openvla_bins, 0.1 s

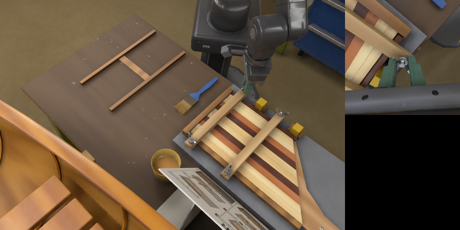R 229 -88 969, -1 53 85, 2 -85 53, 19. Base. Camera 846, 2 -53 -85

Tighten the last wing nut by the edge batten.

128 128 128 128 128 128 94 128 128 128
